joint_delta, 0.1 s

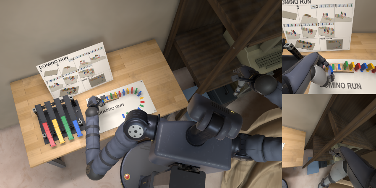R joints 4 136 43 133 119 -66 66, 350 -176 586, 0 0 -100, 100 0 0, 96, tips 15 -12 123, 21 106 124, 4 106 125, -13 107 122, -28 104 102. L joints -44 24 32 112 44 -43 46, 297 465 85, 33 -43 -84, -58 -79 18, 10, tips 15 -28 124, 15 -63 126, 7 -45 63, -10 -42 56, -22 -41 51. Torso joints 815. Base. Camera -185 245 1470, 39 -1 -92, 19 -98 9

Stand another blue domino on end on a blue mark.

R501499499500500499499500t500500500 L504592437408730645308490t501489497i502512496m500501501r500500500l500500500 B500500500
